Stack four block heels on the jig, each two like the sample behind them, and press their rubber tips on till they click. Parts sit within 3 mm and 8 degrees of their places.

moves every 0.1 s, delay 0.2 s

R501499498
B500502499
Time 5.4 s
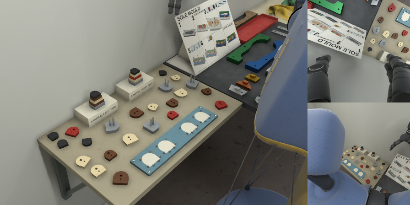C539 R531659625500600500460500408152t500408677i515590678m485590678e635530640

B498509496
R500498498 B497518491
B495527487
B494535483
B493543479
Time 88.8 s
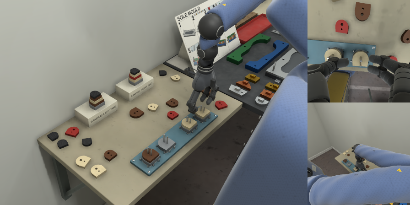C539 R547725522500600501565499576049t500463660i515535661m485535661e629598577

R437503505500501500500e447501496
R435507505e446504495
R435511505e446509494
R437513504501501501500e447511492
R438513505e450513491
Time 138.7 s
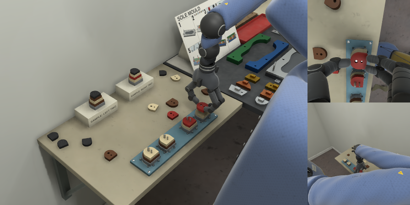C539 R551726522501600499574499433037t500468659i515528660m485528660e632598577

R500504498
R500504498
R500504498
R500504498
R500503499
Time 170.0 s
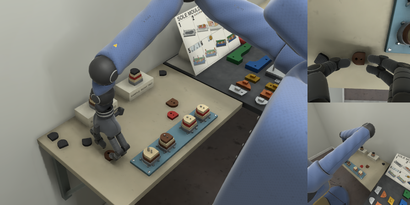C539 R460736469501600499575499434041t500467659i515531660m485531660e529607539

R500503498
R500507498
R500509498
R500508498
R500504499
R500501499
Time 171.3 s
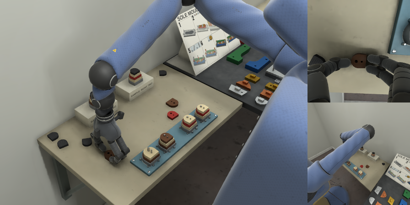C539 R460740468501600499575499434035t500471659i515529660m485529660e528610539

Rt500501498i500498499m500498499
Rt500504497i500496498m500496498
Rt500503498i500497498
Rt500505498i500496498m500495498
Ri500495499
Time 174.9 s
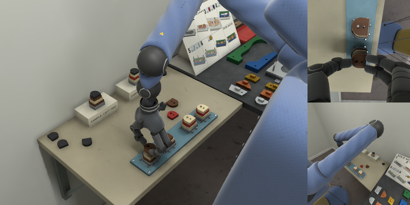C539 R497725463501600499574499432032t500472659i515527660m485526661e545598550

R499504498
R499504498
R500503498
hold
R500499499
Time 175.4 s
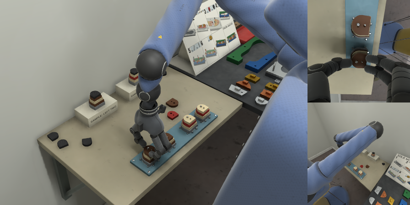C539 R497728462501600499574499432032t500472659i515526660m485526660e544600550

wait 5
R500499498t500504498i500496499m500496498
R500498498t500501500i500499500m500499500
R500497498t500499500i500501500m500501500
R499495499t500497500i500503500m500503500
R492490502500504500500i500504500m500504500
R483486505500509501500i500503500
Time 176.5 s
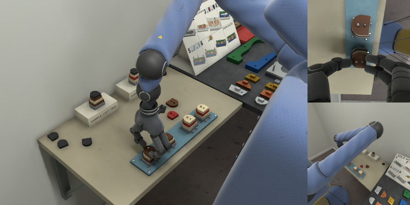C539 R497727462501600499574499432033t500471659i515527660m485526661e544600550

R467487509500516501500i500501500
R454492513500522501500
R445497518499527501500e491508496
R441500522499531502500e490511496
R437503523500532502500e484514492
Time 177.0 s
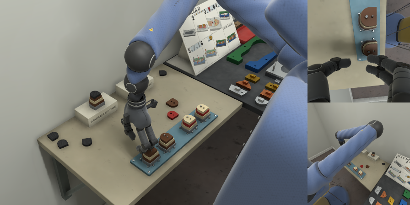C539 R481722467500600498553499415039t500469659i515530661m485530661e542600549

R435507521501532503500t500500499e478519488
R434510519501532503500e475520485
R436512519501532503500e473508478
R438512519501532503500e472504474
R438510518502532503500e470513473
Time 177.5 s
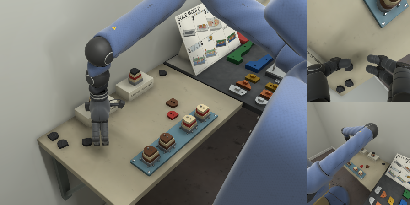C539 R447726479497600498497498400039t500469658i515530661m485530661e530606540

R438512518502532503500e468524472
R438513518502531503500e467527469
R446511516502526503500e470524469
R456508513502521503500
R473506508502513502500
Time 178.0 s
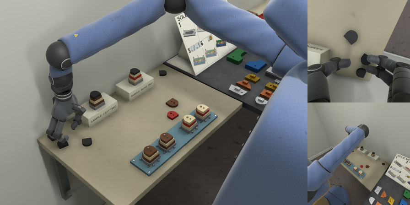C539 R414733489495600502443499418039t500469658i515530661m485530661e514616524

R487505503502507502500
R496504501
R499503500
hold
R501499499
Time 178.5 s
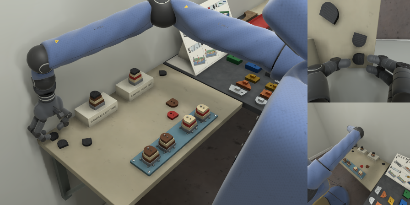C539 R403736492493600505429499429039t500469658i515530661m485530661e509621519

hold
hold
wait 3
R501499500
R502499500
hold
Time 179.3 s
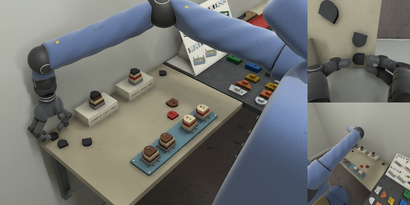C539 R403736492493600505430499429039t500469658i515530661m485530661e509620519

hold
hold
R500503499
R500506498
R500509498
R500508499
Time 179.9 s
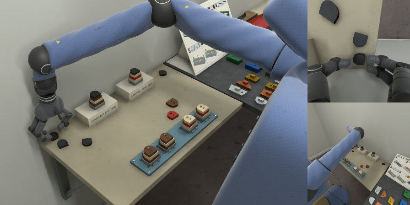C539 R403738492493600505430499429039t500469658i515530661m485530661e509622519

R500505499
R500500500
hold
hold
hold
Rt500505500i500494499m500494499
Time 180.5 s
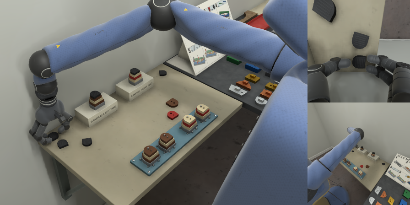C539 R403741493493600505430499429039t500469658i515530661m485530661e509623519

hold
hold
Rt500503500i500495500m500495500
Rt500497500i500500501m500495500
Ri500501500m500495500
Rm500495500
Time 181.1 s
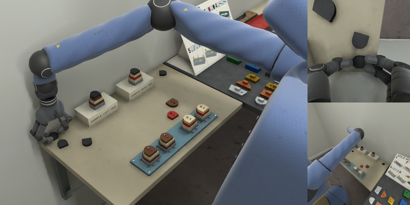C539 R403740492493600505430499429027t500473659i515524660m485522660e509623519

Rt500499500m500495500
Rm500496500
Rm500495500
Rm500496500
Rm500496500
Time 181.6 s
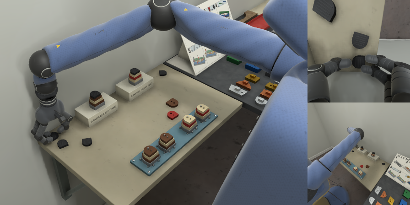C539 R403740493493600505430499429027t500470658i515525660m485515660e509623519

Rm500496500
Rm500496500
Rm500496500
Rt500504500i500499500m500501500
Rt500507499i500497499m500499499
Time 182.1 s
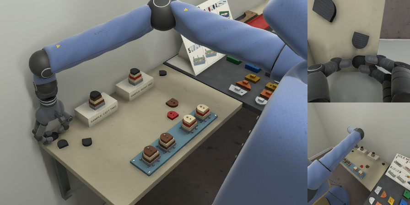C539 R403741493493600505430499429024t500470658i515525660m485509659e509623519

Rt500510497i500494498m500497498
Rt500509497i500493498m500495498
Rt500504498i500496499m500498499
Rt500499500i500499500m500502501
Rt500497500i500501499m500505501
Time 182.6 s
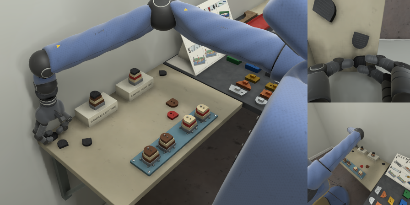C539 R403740493493600505430499429017t500476658i515525660m485506658e509623519

Rt500495500i500503499m500506501
Rt500495500i500505500m500507501
R501498499500500499500t500494500i500507500m500518501
R501499499499499499500t500498500i500503500
R500500499499498499500i500500501
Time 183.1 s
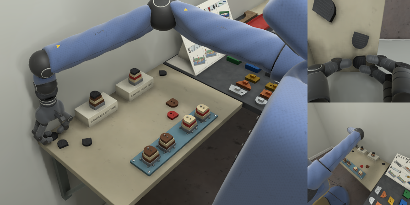C539 R403740492494600505430499429030t500470658i515529660m485516659e509623519

R501501499499498499500i500499500m500506500
Ri500499500m500505501
R501501499m500505502
hold
hold
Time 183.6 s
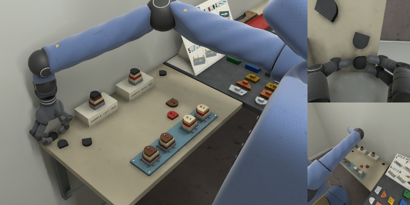C539 R403741493494600503431499427037t500469658i515529660m485528658e509624519

Rm500503503
Rm500503503
hold
hold
Rm500502503
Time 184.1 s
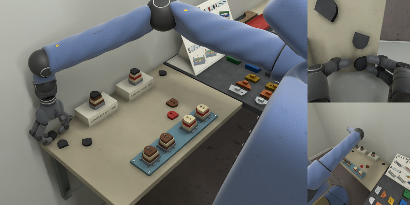C539 R403741492494600503432498427038t500469658i515529660m485530659e509624519

hold
hold
Rm500499501
Rm500497499
Rm500497498
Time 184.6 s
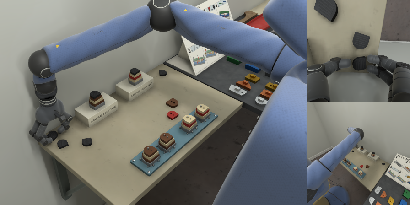C539 R403741493494600503431499427039t500469658i515529660m485532662e509624519

hold
Rt500498500i500502500m500501499
R500497499
R500496499m500502500
R501496498500498500500
R501497498500495500500
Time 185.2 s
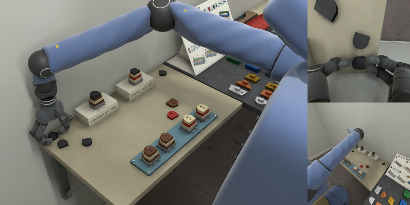C539 R403741493495600504431499427040t500468658i515531660m485531660e509624518

R500498499500494500500
R500500499500495500500
R500501499500497500500
R500501499
hold
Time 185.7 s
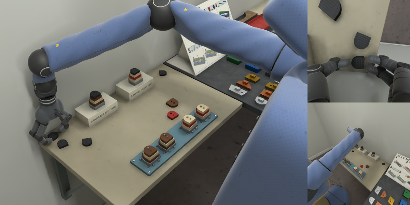C539 R403741492495600503437499422041t500468658i515531660m485531660e509623518

hold
R501499500
hold
hold
Rt500502500i500499500m500499500
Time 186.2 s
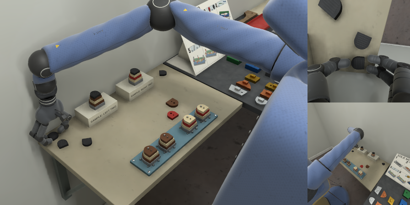C539 R403741492495600503438499422041t500468658i515531660m485531660e509623518

Rt500506500i500495500m500495500
hold
Ri500495500m500495500
Rt500502500i500495500m500495500
Ri500495500m500495500
Rt500497500i500495500m500499500
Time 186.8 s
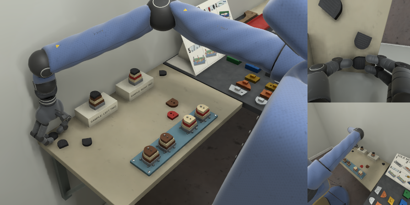C539 R403741492495600503438499422030t500473658i515525660m485526660e509623518

Rt500500499i500499499m500499499
Rt500504498i500499499m500497498
Ri500499498
Rt500506498i500497499m500495498
Ri500496499m500494498
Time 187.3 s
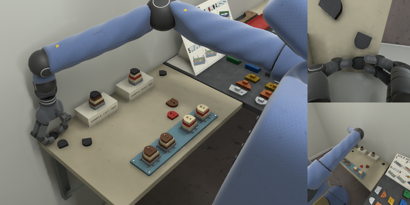C539 R403741492495600503438499422028t500473658i515522659m485525660e509623519

R502494498500499500500t500506498m500493498
R505487498500498500500t500507497i500495498
R515479496500494500500t500508497m500492497e509482509
R527473491500489500500
R540469486500483500500
R550470482500479499500
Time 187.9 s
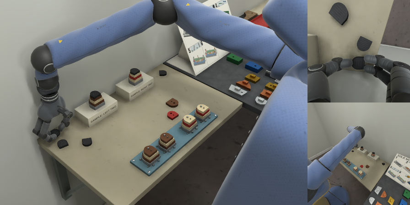C539 R409733491494600503445499416028t500473659i515522660m485524661e513615523

R557474480499475499500
R562479479499473499500e533476528
R563486481499473498500e532479525
R563492481499473498500e530482522
R561498481499473498500
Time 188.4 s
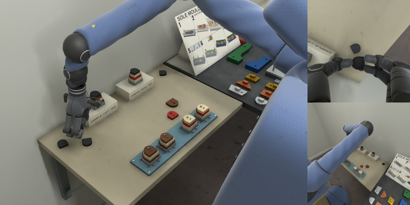C539 R439721481493600500487499401028t500473659i515522660m485524661e531601539

R561500480499473498500
R562501479499473498500
R564502480499473498500e524494516
R565502480499474498500e522492513
R563500479499475498500
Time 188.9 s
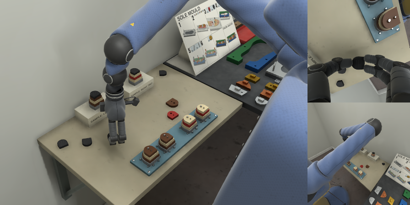C539 R472721472494600497536499407028t500473659i515522660m485524661e545595548

R554498481500478498500
R542498485500482498500
R528500489499487498500
R514502494499493499500
R505503497
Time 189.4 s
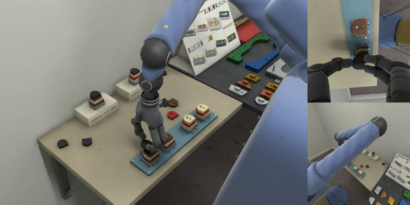C539 R498721464497600495566498425028t500473659i515522660m485524661e552592552

R501502498
R499501499500500499500
R499500499
hold
hold
